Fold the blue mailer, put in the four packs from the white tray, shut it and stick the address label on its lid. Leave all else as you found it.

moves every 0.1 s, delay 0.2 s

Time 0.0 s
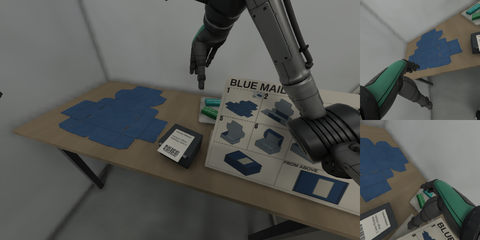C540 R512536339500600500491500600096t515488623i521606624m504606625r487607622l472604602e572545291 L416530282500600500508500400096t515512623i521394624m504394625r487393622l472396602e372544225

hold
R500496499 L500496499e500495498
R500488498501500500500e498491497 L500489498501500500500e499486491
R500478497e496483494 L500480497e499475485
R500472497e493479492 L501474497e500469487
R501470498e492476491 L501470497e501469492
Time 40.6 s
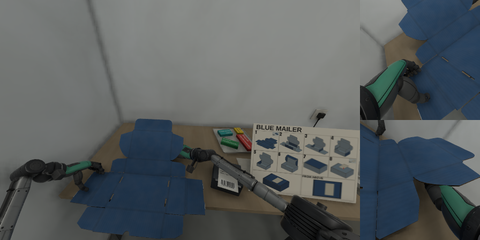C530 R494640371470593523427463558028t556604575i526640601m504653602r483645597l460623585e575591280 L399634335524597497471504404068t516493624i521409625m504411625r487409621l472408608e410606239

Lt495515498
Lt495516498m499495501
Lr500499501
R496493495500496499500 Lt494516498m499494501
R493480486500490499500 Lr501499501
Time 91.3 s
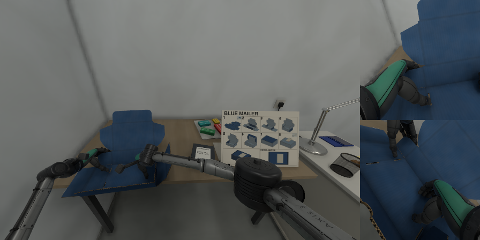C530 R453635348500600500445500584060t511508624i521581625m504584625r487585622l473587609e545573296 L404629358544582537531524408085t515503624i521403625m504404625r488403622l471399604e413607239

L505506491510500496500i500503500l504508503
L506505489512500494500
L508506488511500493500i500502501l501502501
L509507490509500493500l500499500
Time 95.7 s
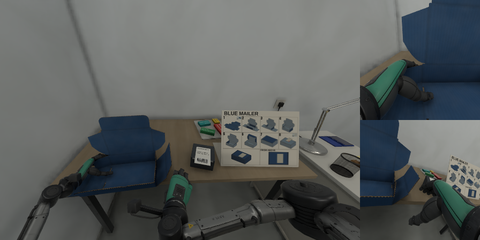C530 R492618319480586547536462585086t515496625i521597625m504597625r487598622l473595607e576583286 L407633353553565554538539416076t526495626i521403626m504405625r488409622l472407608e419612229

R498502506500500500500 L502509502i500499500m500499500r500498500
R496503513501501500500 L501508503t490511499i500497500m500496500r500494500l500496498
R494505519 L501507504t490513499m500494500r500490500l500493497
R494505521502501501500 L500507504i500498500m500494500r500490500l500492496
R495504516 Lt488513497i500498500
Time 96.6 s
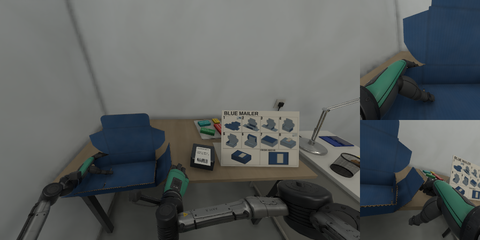C530 R489620327480585549538460584086t515496625i521597625m504597625r487598622l473595607e573583287 L407632354553565554538539416089t526501626i521396625m504398625r488397622l473401605e418612230

Lt478517493
Lt479518492i499501500
R499500500 Lt478518491i500499500
R499499499 Lt477518491
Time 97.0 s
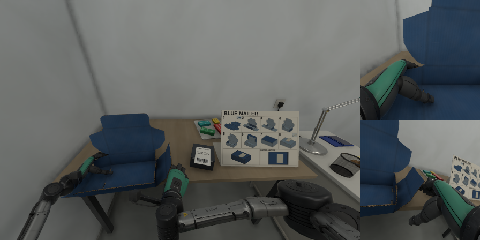C530 R489620327480585549538460584086t515496625i521597625m504597625r487598622l473595607e573583287 L407632355553564555539539416089t524503625i520399626m504398625r488397622l473401605e418612230

Lt483515494i501496499
Lt490508498
Lt492506499
Lt491506499
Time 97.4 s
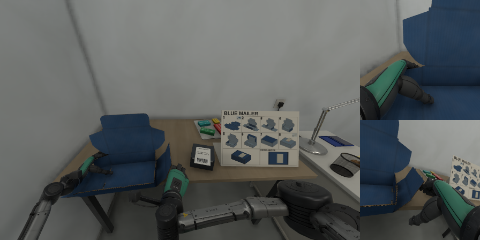C530 R489620326480585549538460584086t515496625i521597625m504597625r487598622l473595607e573583287 L407632355553564555540539417091t523504625i521397625m504398625r488397622l473400605e419612230

R497500502 Lt490495500i500505501m500503500r500504500l499501501
R487500505501500500500e486499505 Lt490488501i499509503m500505501r500505500
R476499509502500499500e475500507 Lt490490500i499507502m500504500
R470498512502500499500e470500508 Lt490494500r500503500l500502501
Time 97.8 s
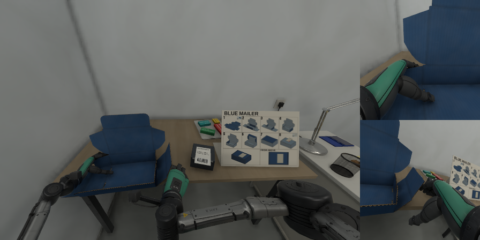C530 R488620327480584550538460584086t515496625i521597625m504597625r487598622l473595607e572583287 L407632354553565554538538416086t526500626i522398625m504399625r488399622l472401605e418612230

R470496514501499498500 Lt491501499i500501500
R472494516500496498500 Lt492507499i500499500m500499500
R476492517500492497500 Lt492508499
R482493515500487496500 Lt492509499i500498500m500498500
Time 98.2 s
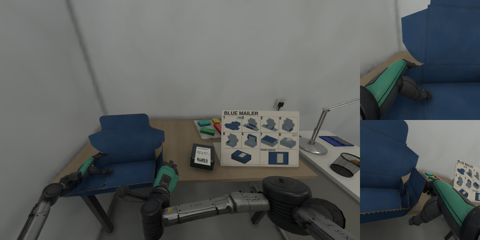C530 R477619331481584551536457583086t515496625i521597625m504597625r487598622l473595607e561582290 L407632354553565554538539416075t524492626i521402626m504402625r488403622l472403606e419612230

R486494512501483496500 Lt492510499
R489496508501481497500t501501500e515485506 L502508500
R490497505501481497500 L503509499
R491498503500481496500t502502500 L503510498t492510499i500499500
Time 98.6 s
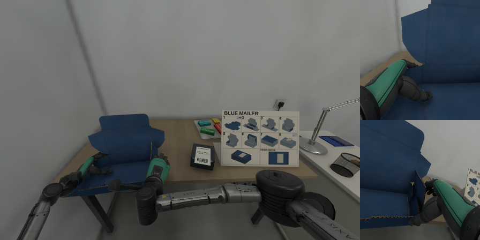C530 R470616336476584548518455587087t514495624i521597625m504597625r487598622l473595607e562578292 L407632354553565555538539416078t524493626i521399626m504401625r488403622l472403606e419612230

R492499503498482496500 L503510498
R492500503495483495500t502503500 L503510498
R492502504493484494500e507484505
R492503504490486493500i502500500e502482507 Lm500499500
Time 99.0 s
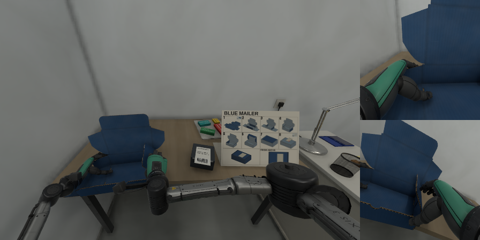C530 R466615337470586540493456589087t515496624i520597625m504597625r487598622l473595607e568573294 L407633354553565555538539416077t524491626i521398625m504401625r488403622l472403606e419612229

R493504504488489492500e497482507 Lt491513499
R493505504486493491500
R494505504486495491500i502499501
R496504503490497494500
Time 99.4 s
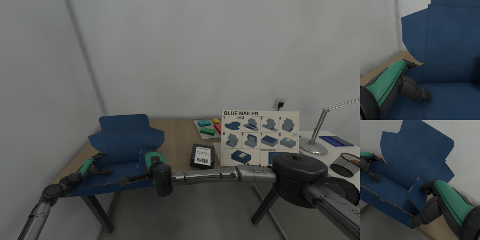C530 R464617338473594523474470592085t515497624i521598625m504597625r487598622l473595607e567566297 L407633354553565555538539416077t524491626i521398625m504400625r488403622l472403606e419612229

R498503502496499497500i499500500
Rt500499500 Lt491513498
hold
hold
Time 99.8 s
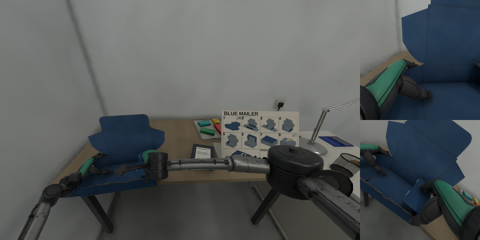C530 R463618338480597513469482593085t516497624i522597626m504597625r487598622l473596607e564564298 L407633354553565555538539416077t524490627i521398625m504400625r488403622l472403606e419612229

R501504501499500502500
R502506501498500505500
R503508501498500508500
R504509502498500509500
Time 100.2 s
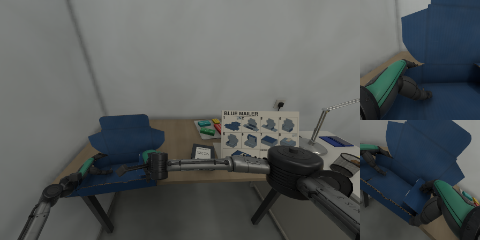C530 R463618338477597512470481593086t515496624i521597625m504598625r487598622l473596607e566565297 L407633354553565555538539416077t524491626i521398625m504400625r488403622l472403606e419612229

R503509502498500507500m500499501
Rr500499500
hold
hold
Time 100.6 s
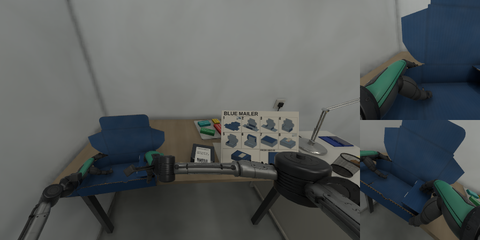C530 R463619339468594512471478593086t515496624i521597625m504597626r488599621l473596607e569568296 L407633354553565555538539417077t524490626i521398625m504400625r488403622l472403606e419612230

Rr499498501
Rr498498501
R501507501m499500500
R501509500
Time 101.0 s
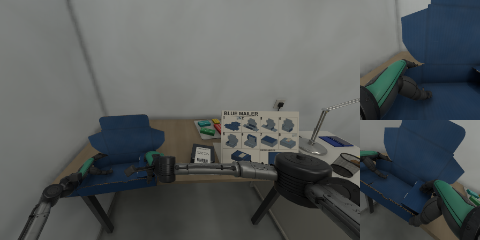C530 R463619339468594512471478593086t515496624i521597625m504597626r489598621l473596607e570568296 L407633354553565555538539417077t524490626i521398625m504400625r488403622l472403606e419612230

R501511500r498498501 L502508501t491514498i499500500
Rr498497501 L500505504t491516498i500499500m500498500r500497500l500498499
L497500506t492519498i500499500m500496500r500493500l500495497
Rr498495502 L491495505t492519497i500499500m500496500r500492500l500494497
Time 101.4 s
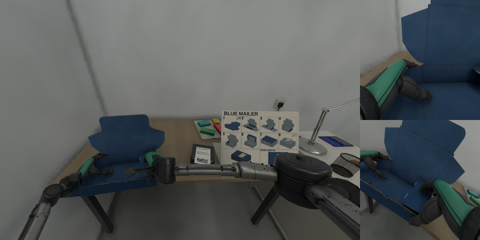C530 R463620338468594512471478593086t515496624i521597625m504597626r488600621l473596607e570569296 L407633355553565555538539416079t523492626i521397625m504399625r488403622l472403606e419612230

R501507501 L483489501t491518497
Rr497494502 L472484495t491513496
L468479488501502502500t495506498
Rr497493501 L470476479501506504500t499500500
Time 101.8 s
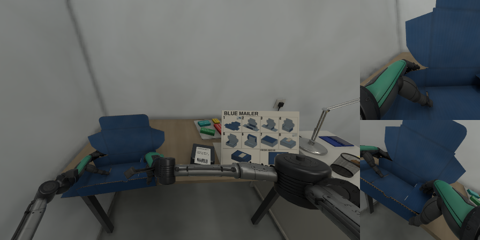C530 R463620338468594512471478593086t515496624i521597625m504597626r488600621l473596607e570569295 L401628354553565554538539416096t515512623i521397625m504396625r488395622l472397603e415610231

L480476473501510507500t502497501
Rr497492501 L495481475500513510500
L508487479500515511500
Rr498492502 L513491481500516512500
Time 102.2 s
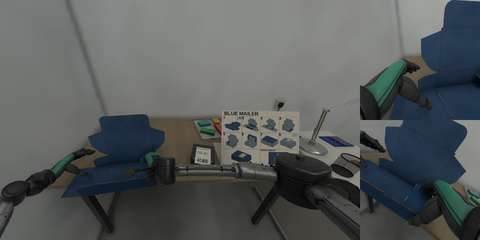C530 R463620338468594512471478593086t515496624i521597625m504597626r488600621l473596606e570569295 L393620345553570549524543413096t515511623i521397625m504396625r488395622l472397603e407607225

Rr498491502 L514492481500517512500
L514492484500517512500
L515493489500517511500
Rr498490501 L516495496500517511500
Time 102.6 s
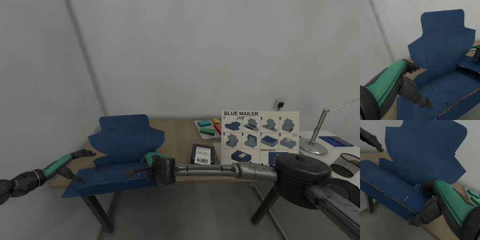C530 R463620338468594512470478593086t515496624i521597625m504597626r487599621l473596606e570569295 L398616337550578538497545411096t515511623i521397625m504396625r488395622l472397603e402604222

L517497502501516512500
L517499506501516512500
Rr498490502 L518500508500516511500
Rr498489502 L518500509500516511500
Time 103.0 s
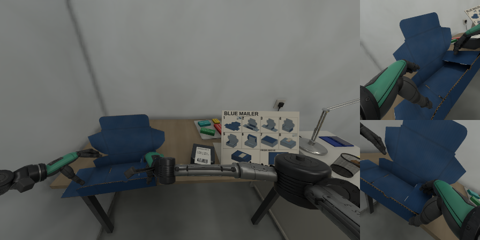C530 R463620338468594512470478593086t515496624i521597625m504597626r488599621l473596606e570569295 L404615336543586528470543415096t515511623i521397625m504396625r488395622l472397603e399601225

L518501509500516512500
L518501509500516512500
L518501509500516512500
Rr498488502 L518501509501516512500
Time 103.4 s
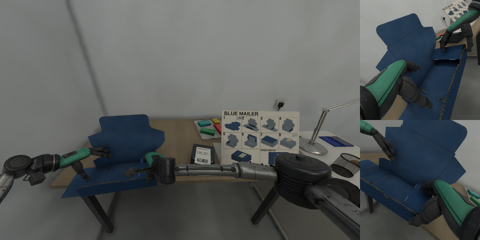C530 R463620338468594512470478593086t515496624i521597625m504597626r488599621l473596606e570569295 L411615339534592519445536425096t515511623i521397625m504396625r488395622l472397603e396597234

L517503508501516512500
L516506507501516512500
Rr498488501 L515510507500516511500
L514513508500516511500
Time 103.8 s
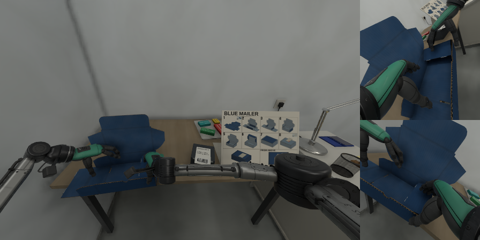C530 R463620338468594512470478593086t515496624i521597625m504597626r488598622l473596606e570569295 L418616342522597513424525440096t515511623i521397625m504396625r488395622l472397603e396594243

L513516508500516512500
Rr498488501 L513516507501516512500
Rr498488501 L513517506501516512500
L512520506501515511500
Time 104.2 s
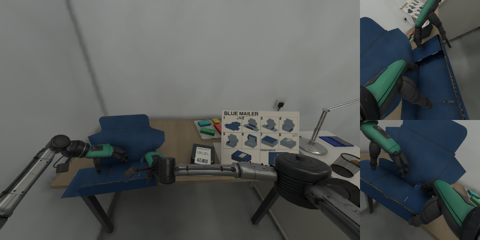C530 R463620338468594512470478593086t515496624i521597625m504597626r488598621l473596606e570569295 L423622345508599510410512459096t515511623i521397625m504396625r488395622l472397603e399591251

L509524504500512508500
Rr498487501 L505529502500506504500
L501530500
L500528499
